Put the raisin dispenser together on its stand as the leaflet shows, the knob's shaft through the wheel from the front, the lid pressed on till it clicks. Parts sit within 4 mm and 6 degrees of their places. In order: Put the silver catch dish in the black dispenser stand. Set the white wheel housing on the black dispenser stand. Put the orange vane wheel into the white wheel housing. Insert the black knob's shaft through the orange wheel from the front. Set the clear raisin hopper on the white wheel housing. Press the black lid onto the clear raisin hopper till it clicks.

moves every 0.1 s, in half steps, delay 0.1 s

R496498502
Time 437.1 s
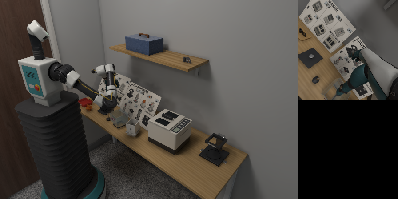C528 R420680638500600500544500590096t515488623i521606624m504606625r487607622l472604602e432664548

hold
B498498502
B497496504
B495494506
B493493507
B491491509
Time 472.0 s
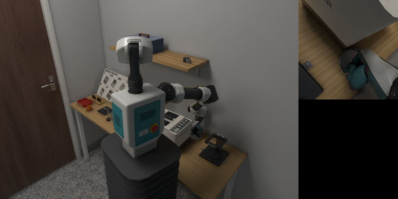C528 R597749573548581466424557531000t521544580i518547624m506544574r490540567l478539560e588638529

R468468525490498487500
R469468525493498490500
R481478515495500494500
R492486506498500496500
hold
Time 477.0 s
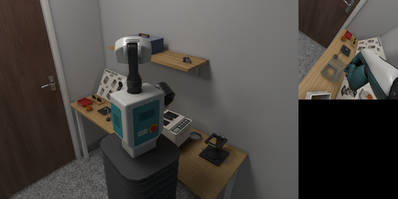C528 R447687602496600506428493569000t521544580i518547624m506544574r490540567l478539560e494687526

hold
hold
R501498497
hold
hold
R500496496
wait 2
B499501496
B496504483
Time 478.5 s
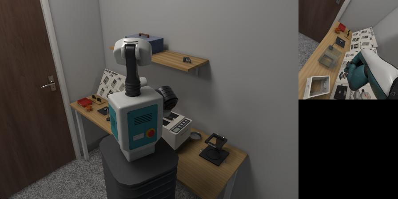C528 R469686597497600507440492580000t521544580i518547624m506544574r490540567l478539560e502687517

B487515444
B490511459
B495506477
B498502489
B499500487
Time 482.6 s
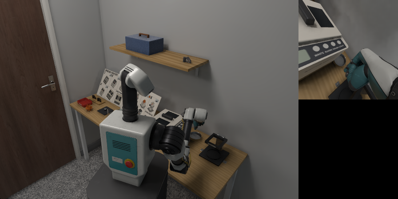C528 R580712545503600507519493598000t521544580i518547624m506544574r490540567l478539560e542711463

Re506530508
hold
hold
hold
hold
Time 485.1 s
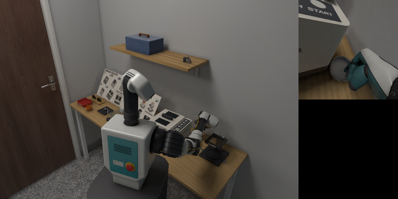C528 R592744573484599503488496599000t521544580i518547624m506544574r490540567l478539560e560696483

R492540497503486481500
R499536492499486478500
R513520481491488475500
R528504470484492470500
R535494460478496466500
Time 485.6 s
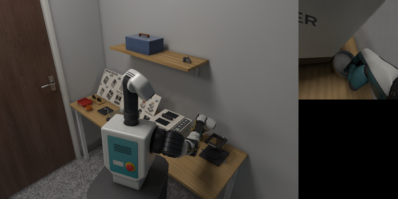C528 R594751571500600499478501597000t521544580i518547624m506544574r490540567l478539560e557697483

R531494456476500467500
R517496455482504475500
R503498457489508485500
R477496464497512503500
R457494473501514517500
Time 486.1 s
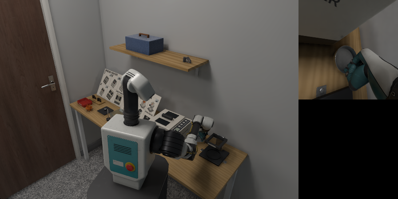C528 R600751561520597486482518597000t521544580i518547624m506544574r490540567l478539560e554702480

R447496474501518528500
R449498468499522527500
R452500462497520523500
R452500456497516517500
R452500451
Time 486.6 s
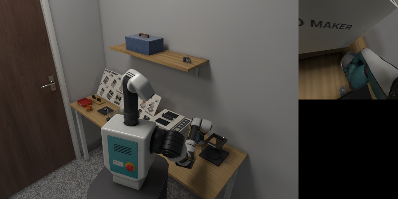C528 R587751553498599484495516599000t521544580i518547624m506544574r490540567l478539560e550711470

R453498449501504502500
R455498448504498498500
R456496445505498496500
R459496442500498500500
R463496442495502504500
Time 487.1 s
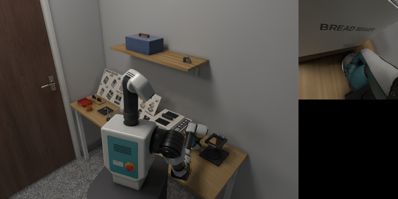C528 R577751541498599486495514599000t521544580i518547624m506544574r490540567l478539560e544719460

R470496443488508508500
R475496443483516510500
R477496443477524512500
R481496443473528512500
R485496441472532510500
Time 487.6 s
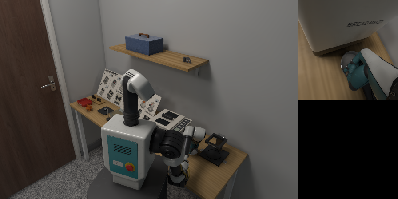C528 R571751527489596475506525597000t521544580i518547624m506544574r490540567l478539560e540723451

R489496441475534509500
R491498441479536507500
R491496441482536504500
R490498439489536500500
R489496441497534499500
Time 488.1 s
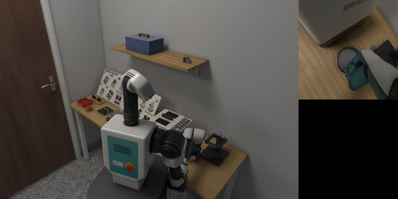C528 R568750513474590464530543585000t521544580i518547624m506544574r490540567l478539560e539725446

R490496448503532497500
R490492458509526496500
R493486479519522494500
R497476497530518493500
R500466509536518493500
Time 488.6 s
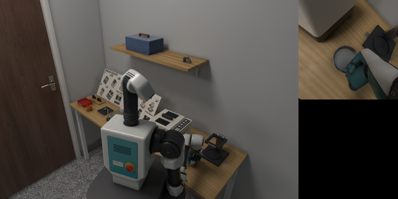C528 R566749504470593478550535579000t521544580i518547624m506544574r490540567l478539560e535727432

R501462508538516492500
R501460508538514492500
R501460506537510490500
R500466504532508492500
R499474503522506495500
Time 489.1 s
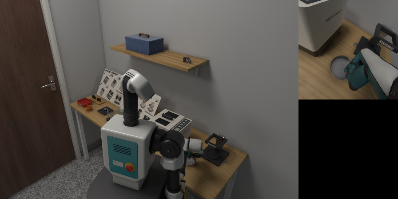C528 R567741507476596511561507579000t521544580i518547624m506544574r490540567l478539560e533727419

R499484503512504497500
hold
hold
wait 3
R498500501
R499500503
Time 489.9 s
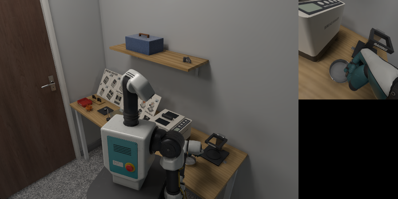C528 R567738507478596518563499578000t521544580i518547624m506544574r490540567l478539560e531727415

hold
hold
hold
Ri499502501
Rt499500507i498512503m500501504
Rt496487531i497540503m499511522r499502515l500499506
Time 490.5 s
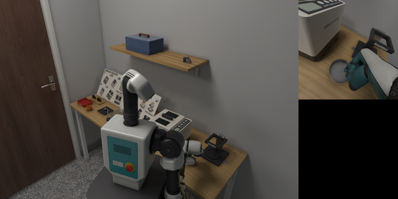C528 R567739508478596518563499578000t521544580i517547624m506544574r490540567l478539560e531727415

Rt496460542i500565493m498546540r497525542l498507529
Rt496431524i502567481m498577530r496561546l494541545
Rt496434499i503543481m499574509r497587520l491579523
Rt499458486i503518489r500566496l494575497
Rt499482488i504507494
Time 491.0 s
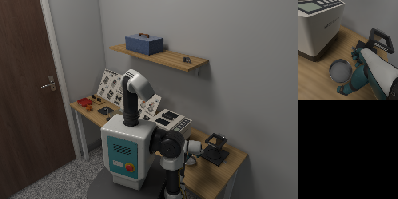C528 R567739508478596518563499578096t516482619i517623612m504614615r486597617l472578606e531727415

Rt500494494i503503497r501509494l501512490
Rt500499498i502500500m500499501r500501500l500505495
R496498502506502504500
R496498502512504508500t500501501m500499501r500500501l501500500
R499496503521506513500t500502502i500499501r500496503l501499501
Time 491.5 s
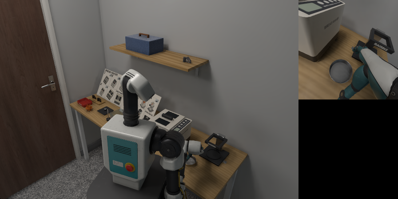C528 R567739508477595519563499578096t515465608i521629608m504629609r487629606l470622587e531727414

R502494504528508518500t500505504i500497502m500499501r500494505l501497503
R500496504531508521500t500502503i500494505m500496504l501497503
R500498504534510522500t500504504i500494505m500494505r500495504l501497503
R498498505535510524500i500495504r500495504l501497503
R498496505535510524500t500504502i500494504m500495504r500495504l500497503
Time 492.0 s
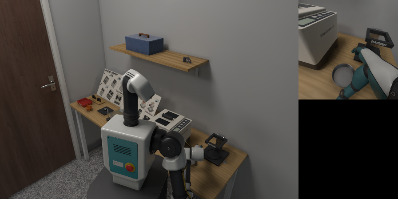C528 R567738510465583543569491572096t515470612i521622614m504624614r487622612l472618591e542720396

R498496505534508522500t500507505i500494504m500495504r500495504l500496503
R498498505531510521500t500509505i500495503r500495503l500496504
R498498505528508518500t500501501i500495503m500495503r500496502l500496503
R498498505522506514500t500492494m500495503
R497498503513504510500t500499498m500498501r500499501
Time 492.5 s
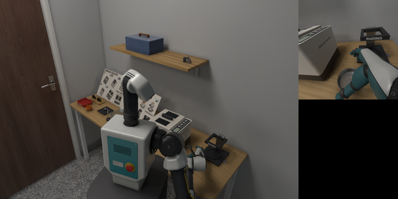C528 R566737512456562565575486564096t515477617i521614619m504617619r487615617l472612597e543716388

Rt500501501m500498502
Rt500504502
Rt500504502
Rt500506502i500499500m500499500
Rt500511504i500495502m500496500
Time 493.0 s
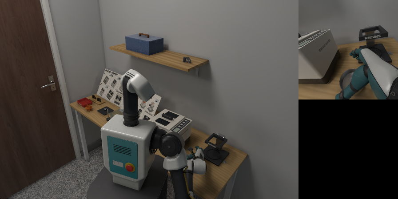C528 R566737512455558568577486563096t515477617i521613620m504614621r487614618l472611597e542716388

Rt500501501i500501499m500499500
R499498503t500504502i500499501m500498501
Rt500496499i500503499m500502500
Rt500504501i500499501m500499500
Rt500497499i500501500m500502500
Ri500501500
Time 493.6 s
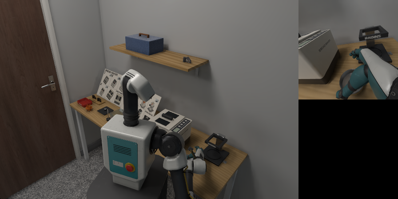C528 R566737512455558568577486563096t515484620i521612620m504612621r487614618l472611597e542716388

hold
R499502503
R497518503
R495534504501500497500
R495542504
R499538503
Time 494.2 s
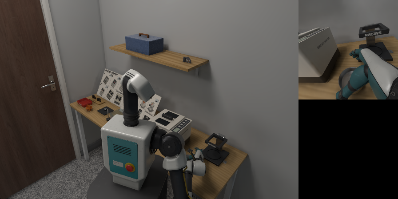C528 R566742512456559568577485563096t515481619i521613620m504614622r487614618l472611597e539718390

R501534502
R500530500t500503501i500498501m500498500r500496502l500496503
R500526500t500504501i500497501
R501520502t500503502i500496502m500496502
R501512502t500503501i500498501m500499501
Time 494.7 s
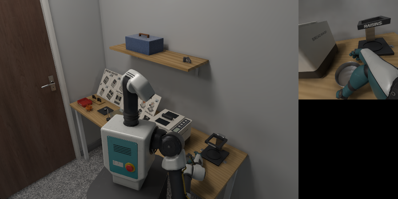C528 R566749512456558568577485563096t515484620i521611621m504612622r487611619l472608600e537718391

Rt500507502i500496501m500498500
Rt500499500i500501500m500501500
Rt500501500i500499500m500499500r500495502l500496503
Rt500498501i500499502m500496503l500495503
Rt500508503i500490503m500488502r500489502l501492505
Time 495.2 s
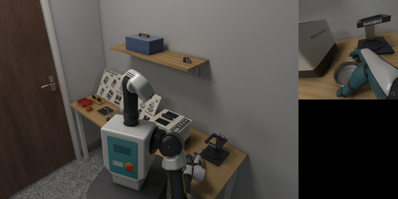C528 R567750512456559568577485563096t515487621i521608622m504610623r487608621l472605601e537719391

Rt500509503m500489502r500488501l501494504
Rt500511502i500491502m500489501r500495500
Rt500504501i500493501m500499501r500496500
Rt500505502i500497501m500498501r500497500l500497502
Rt500510503i500496501m500495500
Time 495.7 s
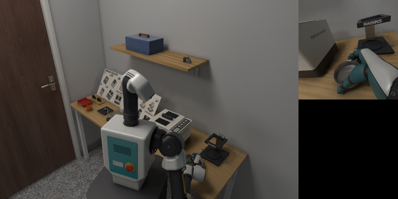C528 R567750512456559568577485563091t515493624i521596626m504602625r487597622l473598606e537719391

Rt500514503i500495501m500493500
Rt499512502m500493500
Rm500492500r500497500
Rt498509501
Rm500491500
Ri500499500
Rr501496500l499501500
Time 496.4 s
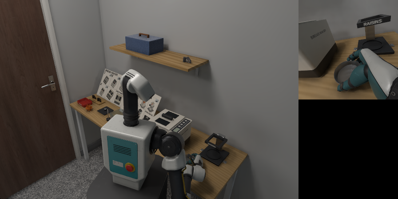C528 R567750512456559568577485563084t515497625i521590627m504601625r487595621l473594608e537719391

hold
R496484502
R496464502
R505448498500506500500
R521446488498514501500t498511502i500499500
R536458482500526500500
